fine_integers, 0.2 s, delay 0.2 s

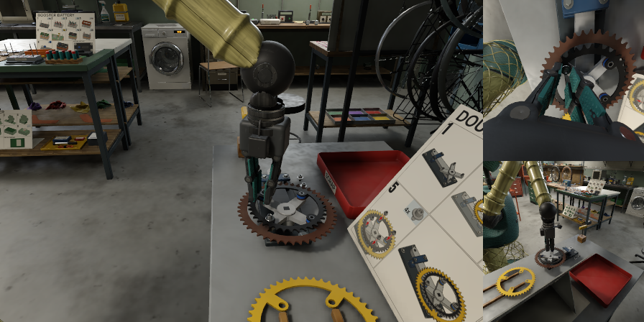R 530 -478 967, 0 0 -100, 22 -98 0, 17. Base. Camera 75 -714 1312, 74 47 -48, 53 -85 0
52962,-47798,96701,31221,3491,2,1701,0,0,0

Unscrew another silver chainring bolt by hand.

53102,-46828,96700,30683,-6779,3,1704,-2,-1,-2
